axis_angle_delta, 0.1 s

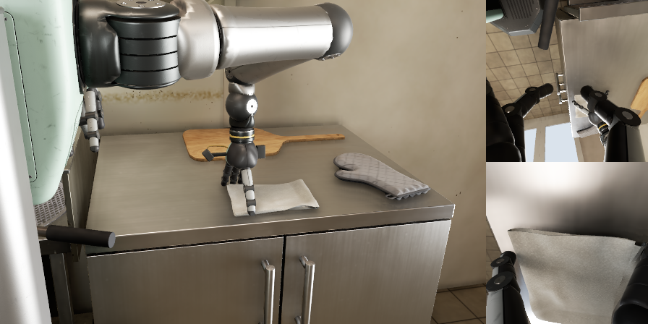R 415 -465 12, -11 0 -99, 99 4 -11, 126, tips 0 -80 143, 23 103 129, 0 98 132, -23 103 129. L 290 -146 249, 12 -21 -97, 97 -16 16, 36, tips 0 28 145, 23 -102 130, 0 -26 147, -23 -103 129. Camera -601 -224 521, 91 -21 -37, -22 -97 2

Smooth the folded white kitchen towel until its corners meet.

right position: -0.1 -0.3 -0.3; rotation: -0.16 -0.28 0.95 1.2; thumb: 0.0 0.0 0.0; index: 0.0 0.0 0.0; middle: 0.0 -0.2 0.1; ring: 0.0 0.0 0.0
left position: 0.0 0.0 0.0; gripper: 3.6; thumb: 0.0 0.0 0.0; index: 0.0 -0.1 -0.1; middle: 0.0 0.0 0.0; ring: 0.0 0.0 0.0
